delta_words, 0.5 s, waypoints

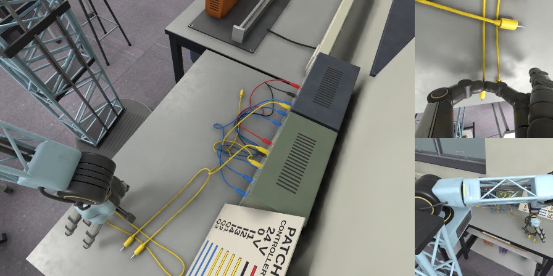R -278 682 121, -22 97 -1, -57 -14 -81, 0, tips 0 -11 159, 30 102 173, 0 8 162, -30 108 170. Camera 712, 2 89 46, 100 -3 0

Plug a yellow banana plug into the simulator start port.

R up 7 away 51 ccw 3t500508495i500497502m500487492r500491504
